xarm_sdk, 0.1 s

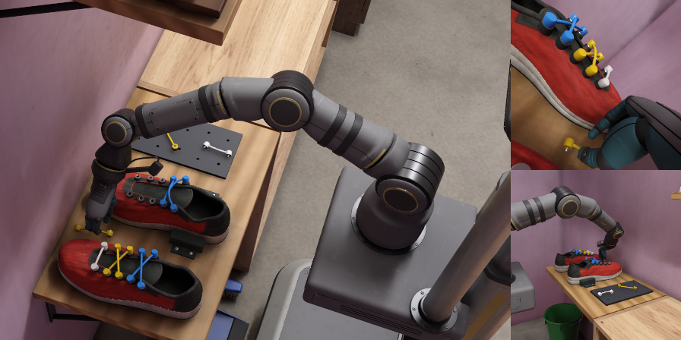R 588 172 38, -1 0 -100, 16 99 0, 7, tips 13 26 104, 13 53 105, 5 37 62. Base. Camera 217 901 1515, 7 -54 -84, -95 -30 11
arm.set_servo_cartesian([587.9, 172.0, 37.5, -179.9, -0.3, 170.7])
arm.set_gripper_position(71)
arm.move_thumb(12.8, 25.6, 104.2)
arm.move_index(12.7, 53.2, 105.2)
arm.move_middle(5.3, 36.8, 62.2)
base.move(0.0, 0.0, 0.0)

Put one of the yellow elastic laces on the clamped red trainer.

arm.set_servo_cartesian([588.2, 172.5, 36.0, -180.0, -0.3, 171.0])
arm.move_thumb(12.8, 25.3, 104.1)
arm.move_index(12.6, 53.2, 105.2)
arm.move_middle(5.3, 36.8, 61.7)
base.move(0.1, -0.1, 0.0)
